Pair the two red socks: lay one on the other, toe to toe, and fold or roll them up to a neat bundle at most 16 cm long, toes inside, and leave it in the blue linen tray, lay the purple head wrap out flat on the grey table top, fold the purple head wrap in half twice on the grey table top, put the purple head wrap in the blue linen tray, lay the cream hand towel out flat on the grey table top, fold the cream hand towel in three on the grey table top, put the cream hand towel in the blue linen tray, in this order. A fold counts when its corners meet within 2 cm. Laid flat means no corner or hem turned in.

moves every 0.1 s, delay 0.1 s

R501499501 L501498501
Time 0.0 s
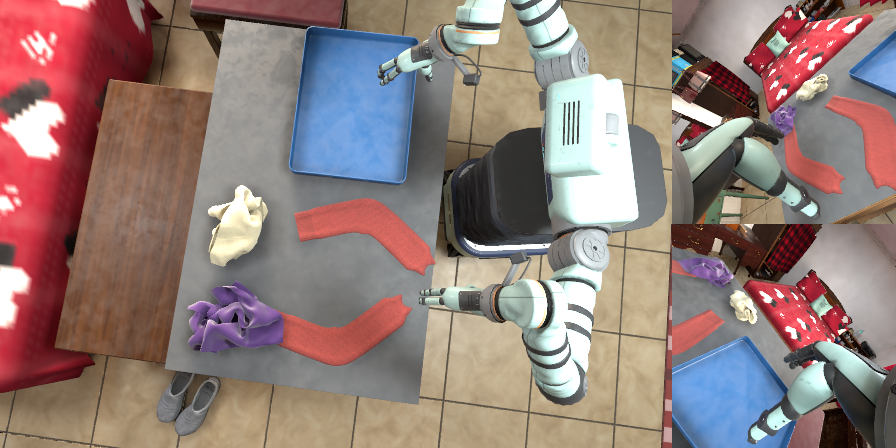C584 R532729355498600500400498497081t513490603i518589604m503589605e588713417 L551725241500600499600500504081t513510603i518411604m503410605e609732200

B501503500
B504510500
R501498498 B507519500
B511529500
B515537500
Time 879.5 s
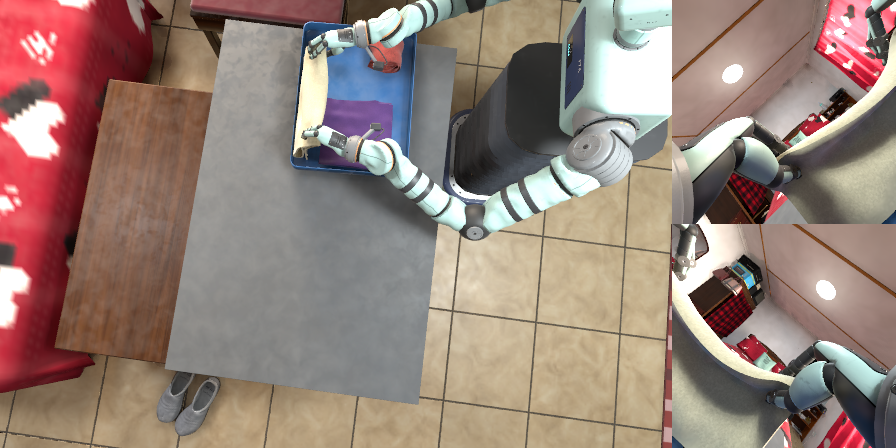C584 R480775393429569487431428494006t513525605i516543606m504543605e589781439 L479773339433570523568571481005t513474605i518456606m503457606e584779285

hold
R501501501 L501499500
R501503501 L501501499
R502505501500499500500 L501502499
R503507501 L502503500
R506505500 L505502500
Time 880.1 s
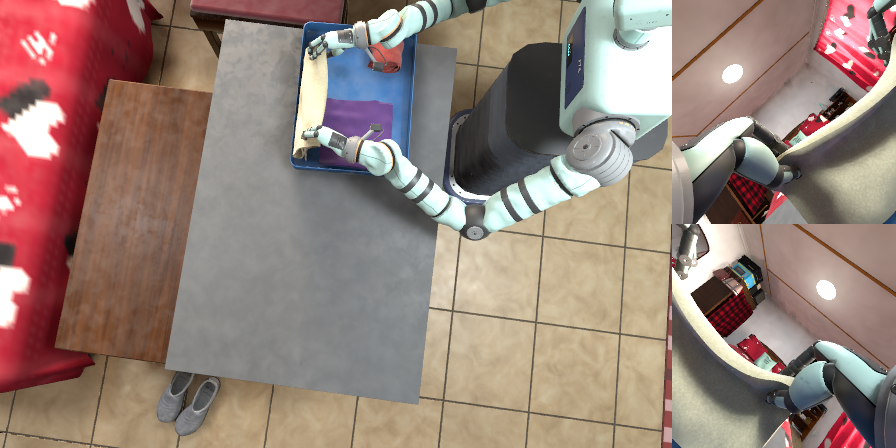C584 R480777393429569487431428494006t513525605i516543606m504543605e589782439 L478774339433570523568571481005t513474605i518456606m503457606e584780285

R510503500 L508501500
R511501500 L510501499
R510501500 L511501499
R510502500 L510501500
R510502500 L510502500
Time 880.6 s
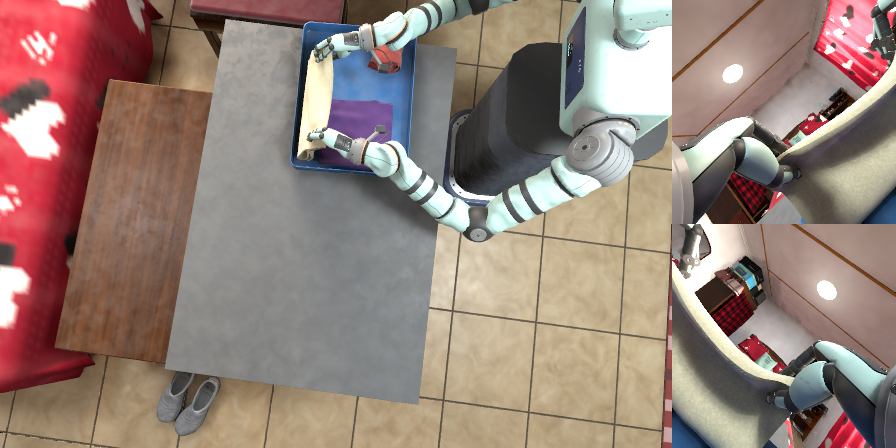C584 R484780393429569487431428494006t513525605i516543606m504543605e593785440 L482776338433570523568571481005t513474605i518456606m503457606e587782284

R510504500 L509503499
R509504500 L509503499
R509504500 L509505500
R509504500 L509505500
R508504500 L509505500
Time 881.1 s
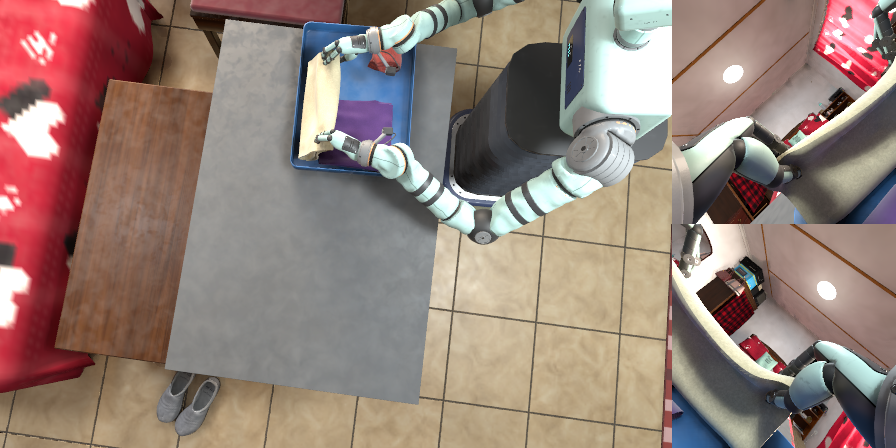C584 R489783392429569487431428494006t513525605i516543606m504543605e597789440 L487779338433570523568571481005t513474605i518456606m503457606e591786283

R508504500 L508505500
R508504500 L507505500
R507504500 L507504500
R505503500 L506502500
R504501500 L504502500
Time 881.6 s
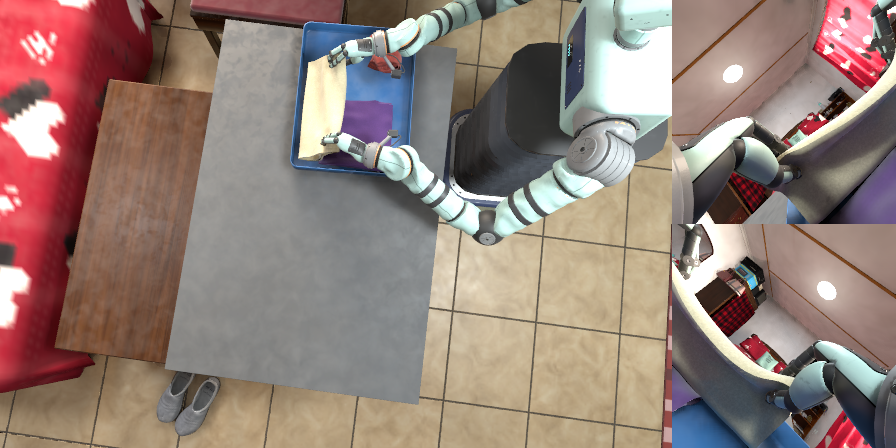C584 R493786392429569487431428494006t513525605i516543606m504543605e600792440 L491783337432570523568571481005t513474605i518456606m503457606e595789282

hold
hold
hold
hold
R502498501e497497504 L503498501
R503498501 L504498501
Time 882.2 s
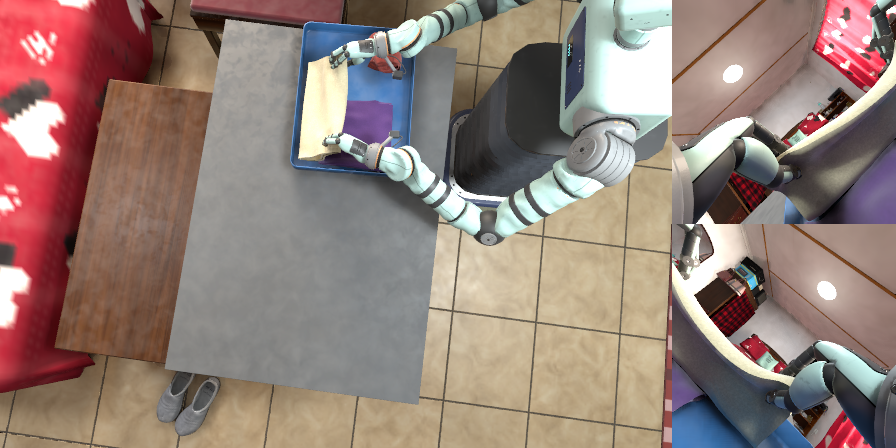C584 R493787392429569487431428494006t513525605i516543606m504543605e601793440 L491784337433570523568571481005t513474605i518456606m503457606e596789282

R505498500 L506497500
R506499499e500500502 L507497500
R506498500500501500500 L507498500
R506498500e499498504 L507499500
R506498500 L507498500
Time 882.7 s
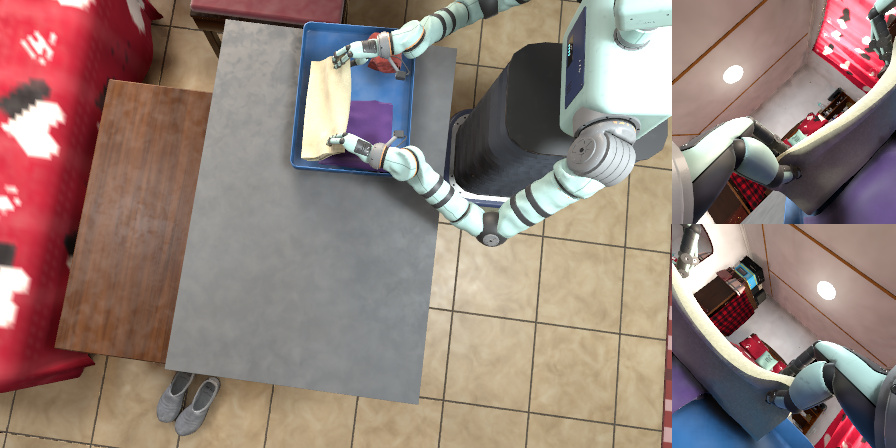C584 R496786392429569487431428494006t513525605i516543606m504543605e602793442 L494784337433570523568571481005t513474605i518456606m503457606e598790282

R505498500 L506498500
R504499500 L504499500500500499500
R503499500 L503498500
hold
hold
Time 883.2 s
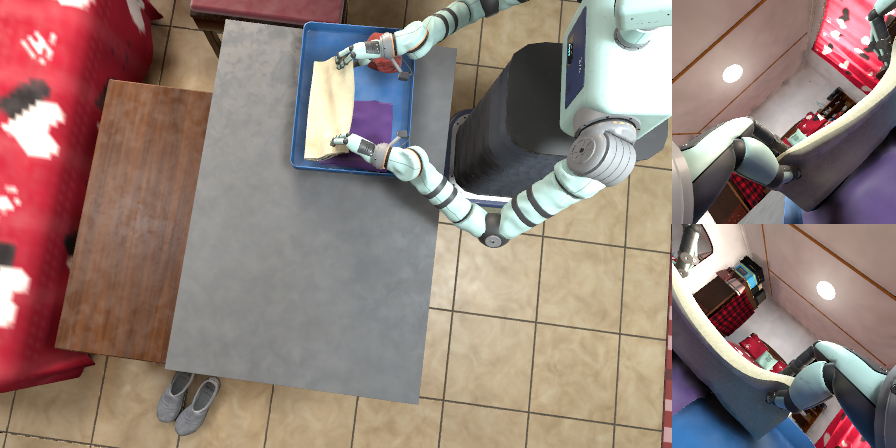C584 R497787391429569487431428494006t513525605i516543606m504543605e602793443 L496784337433571523568571481005t513474605i518456606m503457606e599791281

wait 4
R503500500500500498500 L503501501500500499500
R505502500500500496500 L505503501500500497500
R506504500499500494500 L506505500499501495500
R507506500499500493500 L506507500499501493500
R508507500499500492500 L506507500499500492500
